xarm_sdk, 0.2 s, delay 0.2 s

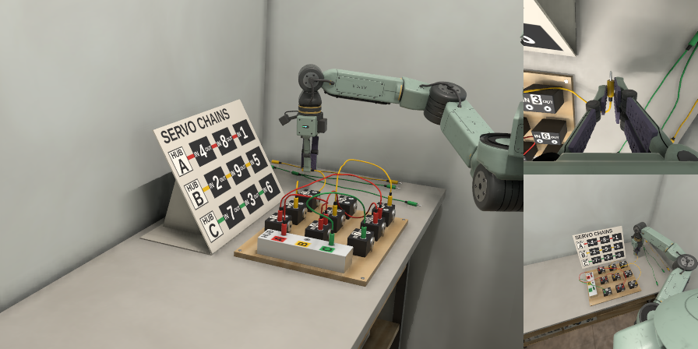R 752 -188 86, -3 -1 -100, 11 -99 1, 10. Base. Camera 175 1448 604, 38 -87 -30, -91 -41 3
arm.set_servo_cartesian([752.3, -188.4, 86.0, 179.3, 1.6, 6.4])
arm.set_gripper_position(71)
base.move(0.0, 0.0, 0.0)

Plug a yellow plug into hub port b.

arm.set_servo_cartesian([749.0, -179.9, 84.5, 179.1, 3.0, 23.4])
arm.set_gripper_position(53)
base.move(-0.1, -0.1, 0.0)
